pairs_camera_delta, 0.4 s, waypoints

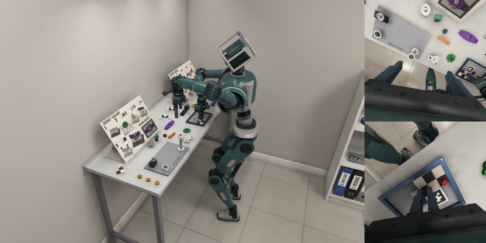R 149 -31 2074, 2 85 52, -71 38 -59, 12. L -23 -63 1691, 2 85 52, 21 -52 83, 110. Base. Camera 1096, -3 -85 -52

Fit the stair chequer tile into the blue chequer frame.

R: position x=-1 y=+7 z=+2 rotation rx=+0.2 ry=+0.1 rz=+0.0 grip=-12 | L: position x=+0 y=+0 z=+0
